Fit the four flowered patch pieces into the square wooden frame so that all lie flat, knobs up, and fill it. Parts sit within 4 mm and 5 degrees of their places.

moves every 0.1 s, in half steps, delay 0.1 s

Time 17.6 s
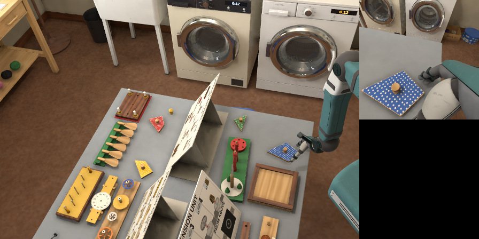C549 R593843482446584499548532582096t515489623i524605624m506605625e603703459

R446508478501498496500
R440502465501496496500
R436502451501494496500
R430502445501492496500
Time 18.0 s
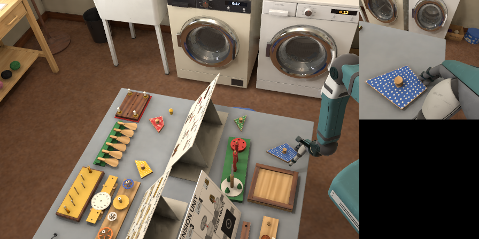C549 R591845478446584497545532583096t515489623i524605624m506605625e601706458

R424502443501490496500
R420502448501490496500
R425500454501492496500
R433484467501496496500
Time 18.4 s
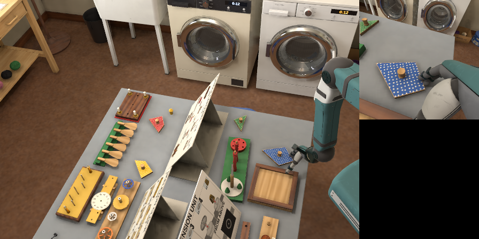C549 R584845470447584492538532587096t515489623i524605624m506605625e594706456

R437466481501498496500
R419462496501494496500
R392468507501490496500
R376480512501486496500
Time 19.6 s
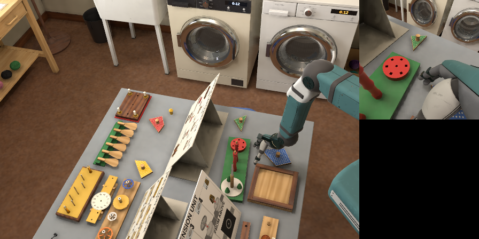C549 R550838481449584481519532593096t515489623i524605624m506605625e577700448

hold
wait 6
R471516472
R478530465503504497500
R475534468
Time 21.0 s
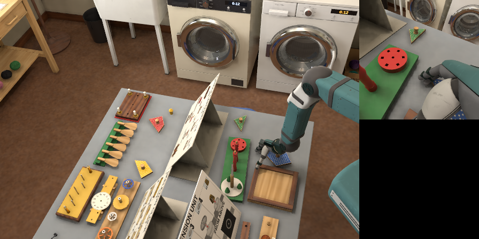C549 R552845479449584482520532593096t515489623i524605624m506605625e577707448

R494502513503512497500
R503502518501514496500
R508502520501516496500
R511502516501516496500m500501500
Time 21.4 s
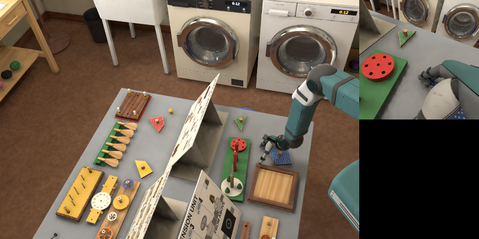C549 R558845486447584485526532591096t515489623i524605624m506605625e582707451

R515502511501514496500
R519502506502516494500
R520502502501516496500
R514502496501514496500
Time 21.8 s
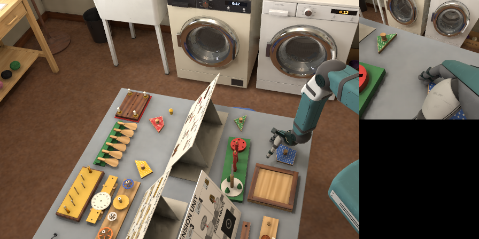C549 R569845492446584490535533588096t515489623i524605624m506605625e590707454

R506500489502512494500t500505501i500494501m500495500
R492490485508504494500
R481480481515498494500t500510501i500490501m500490500
R483482473523494495500t500514501i500488500m500488500
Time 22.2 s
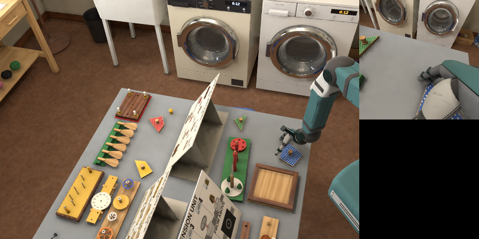C549 R579844493446584495540531586094t515492624i524600625m506602625e596705457

R490490467530490493500t500513500i500489500m500488500
R492494466533490490500t500511500i500489500m500488500
R490498465533492490500t500512500i500488500m500488500
R483504469526494492500t500512500i500489500m500488500
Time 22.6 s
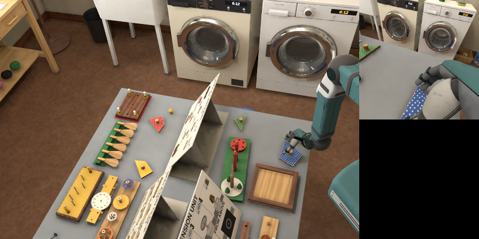C549 R586840491449586508534512593065t515507624i524587626m506587625e599706458

R475508475519496494500t500510500i500488500m500488500
R466506482512500496500t500509500i500494500m500493500
Rt500502500i500494500m500495500
R456502487501502498500t500503500m500496500
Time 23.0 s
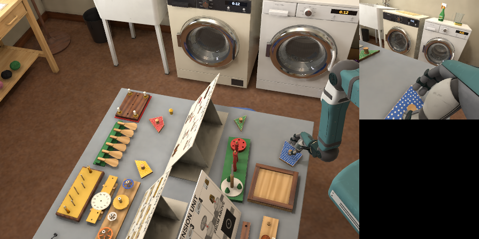C549 R590841488451586518530497595038t515520625i524573626m506573625e602711458

Rm500498500
R456504487t500503500m500498500
R453516484501500498500t500505499i500497499m500497499
R449528483t500505500i500495500m500495500
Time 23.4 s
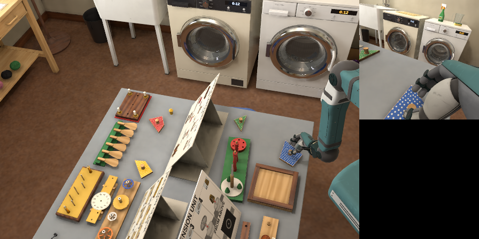C549 R590841488451585518530497595032t515523625i524569626m506570625e602712458

R451532484t500505500
R454528485t500501500i499500500m501500500
R458518486t500505499i500497499m500497499
Rt500502500i500498500m500499500
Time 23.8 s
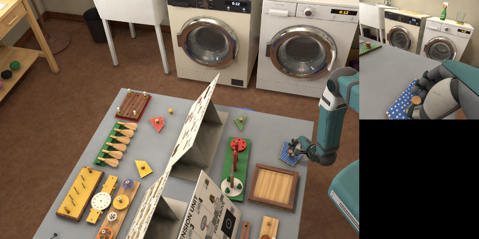C549 R589847487451585517529497596022t515528624i524565625m506566625e601718456

Rt500504499i500497499m500497499
Rt500502500i500497500m500496500
Rt500503500i500496500
Rm500497501
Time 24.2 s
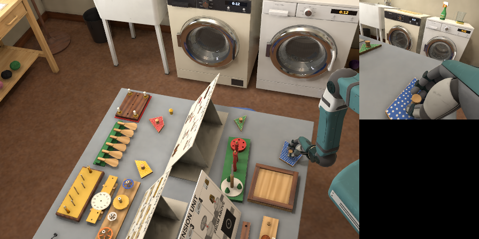C549 R589848487451585517529497596016t516532624i524562625m507563625e601718456

Rt499503500i500497500m500497500
Rt499499500i500501500m499500500
Rt500503499i500499500m500499499
hold
Rm500498499
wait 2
R454478485
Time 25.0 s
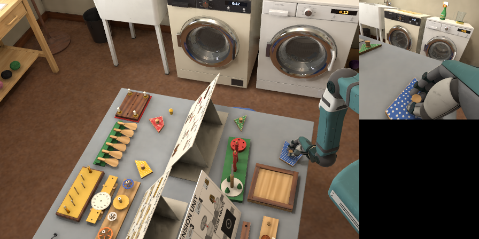C549 R589848487451585517529497596011t515534624i524559625m506560625e601718456

R451454475501498496500
R439452448502492494500
R424462418503484492500t500503500i500499500
R412474397503476491500
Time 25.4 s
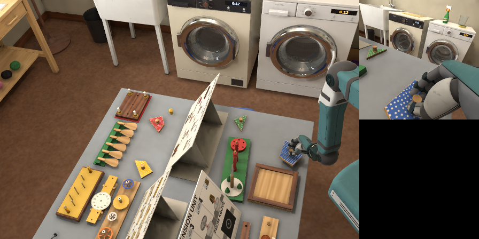C549 R587839481452586515523496597010t515534624i524559625m506560625e599711457

R407486385503474491500i499498499m500498499
R407496379503472492500t500504499m500497500
R408502377503470492500
R408506377503466491500
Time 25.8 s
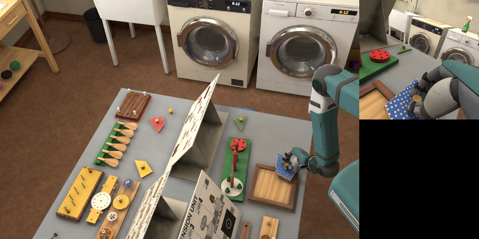C549 R577836461454589507502493600009t515535624i523558625m506559625e587710452

R412508378504466493500m500497499
R423510396504474495500
R437512416501480496500
R448508441501490496500
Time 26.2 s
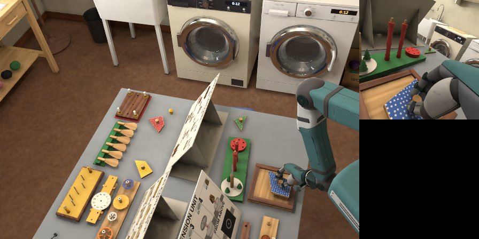C549 R569838443458591499478491597009t515535624i523558625m506559625e573714443

hold
hold
hold
R463502473499502497500
R463504473497504497500
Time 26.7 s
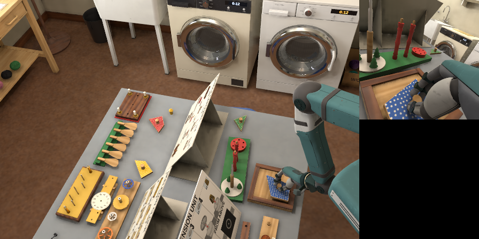C549 R567838440458591497475492596009t515535624i523558625m506559625e570715441

R465510474497504497500
R465516474
R465520472
R466520470
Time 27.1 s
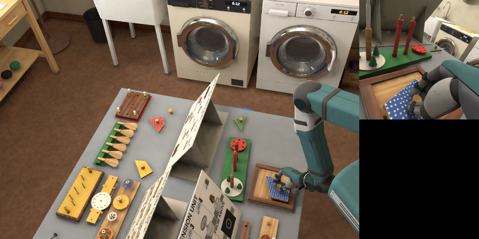C549 R567840441459591495476494597009t515535624i523558625m506559625e570715441

R465514465
R464506463501500498500
hold
R465504467t499503499i500499500m500498499
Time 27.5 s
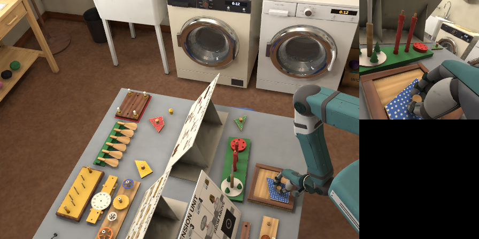C549 R567843440459591495475494597009t515535624i523558625m506559625e570717440

Rt500501500i500499500m500499500
Rt500499500i500501500m500501500
Rt500496500i500503500m500503500
Rt500494500i500505500m500505500
Rt500493500i500508500m500508500
Ri500506500m500505500
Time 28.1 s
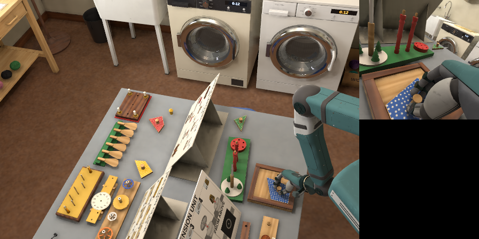C549 R567843439459591495475495597016t515531624i523561625m506563625e570718440

hold
R465502474503502499500
hold
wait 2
R464474469
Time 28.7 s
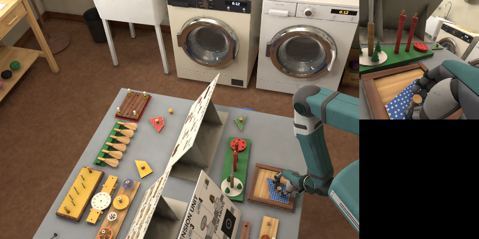C549 R567843439459591495475494597026t515527624i523567625m506568625e570718440

R465446474
R472426489501508498500
R479416506501512498500
R484412518501516496500
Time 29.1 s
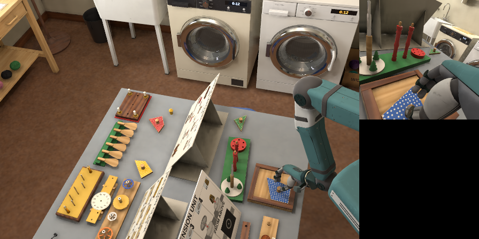C549 R568832441459591496477494597026t515527624i523567625m506568625e570708442

R486414525501518496500
R487416527501518496500
R486418531501518496500t500499501i500501501
R485418533501518496500
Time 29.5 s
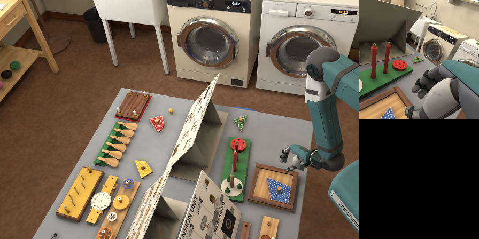C549 R574813452460592500488495599026t515527624i523567625m506568625e578686448

R484420535499518496500t500499500
R484420537499518496500
R483418539501518496500m500501500
R482418541501516496500
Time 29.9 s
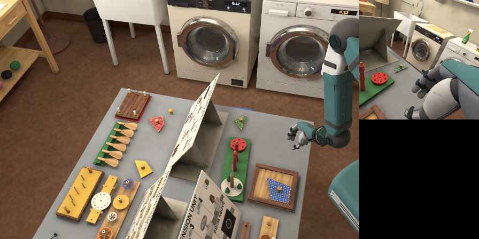C549 R581795465461592504499496600027t515526625i523568626m506568625e590663448

R482420541501516496500
R482420542499516496500
R481420544499514496500i500501500
R482420547502514494500
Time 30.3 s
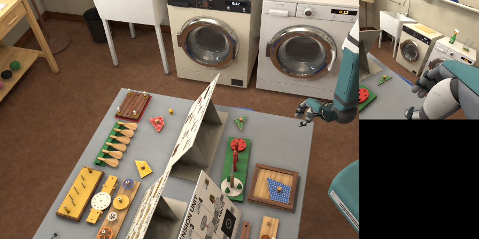C549 R588777478462592507510496599028t515525624i523568626m506568625e602643440

R482422549502514494500
R481422551499514496500
R481420551499512496500t500499500m500501500
R481422551500512494500
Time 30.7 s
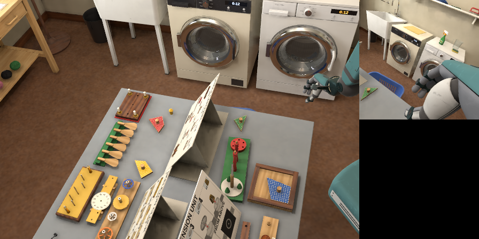C549 R595759492464593510518496598029t515525624i523569626m506569626e611629428

R479428550500512494500
R474442540501510496500
R468460527501508496500
R458480511
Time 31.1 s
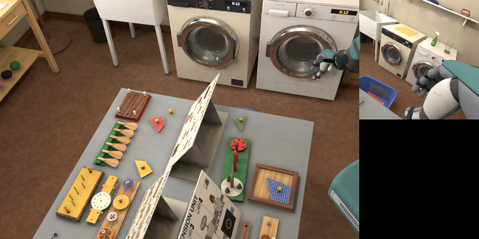C549 R602744504465593512524496597030t515525624i523569626m506569626e616623419

hold
hold
hold
R444500490
hold
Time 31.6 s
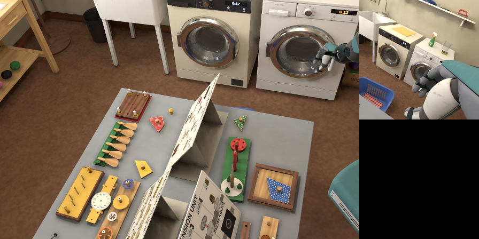C549 R604741507466593512525496597030t515525624i523569626m506569626e617622418

hold
hold
hold
B504500500
B517500500
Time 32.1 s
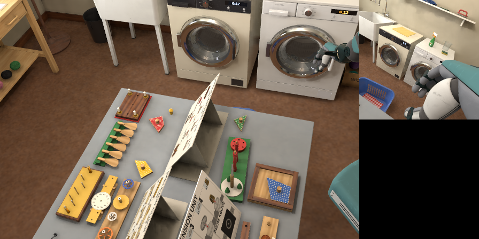C549 R604741507466593512525496597030t515525624i523569626m506569626e617622418

B533500500
B544500501
B549500501
B545500501
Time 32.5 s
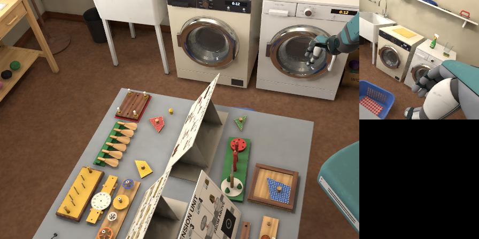C549 R598741521466593512525496597030t515525624i523569626m506569626e612622429

B534500501
B518500500
B506500503
B504500511
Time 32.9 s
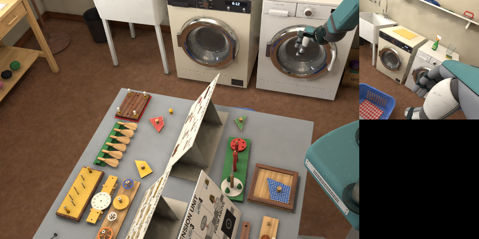C549 R592741532466593512525497597030t515525624i523569626m506569626e607622443

B508500523
B513500534
R441506495 B518501544
B521501553
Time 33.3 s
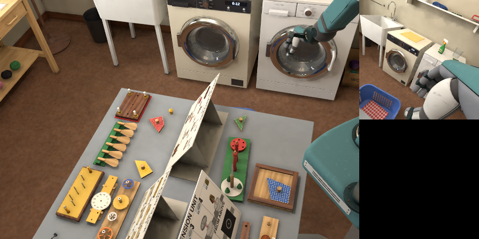C549 R580741533465593510517496598030t515525624i523569626m506569626e602622445

B524501560
R445500482 B527502566
R445502482 B529502572
B531502575
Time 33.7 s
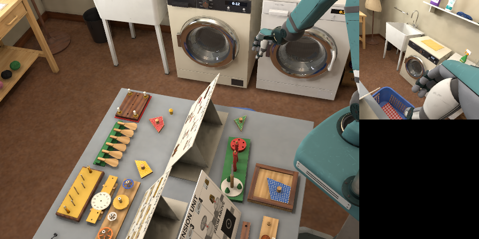C549 R548741532464593503498496600030t515525624i523569626m506569626e587622450

B532502578
B532502579
B531503579
B531503577
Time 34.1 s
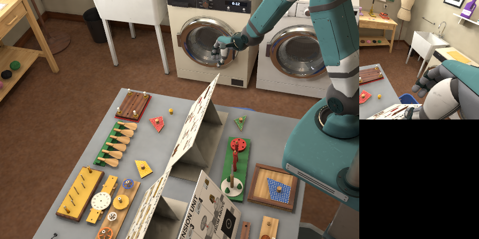C549 R509741524464593494475496597030t515525624i523569626m506569626e567622453

B529502571
B527502564
B525502560
B521501552
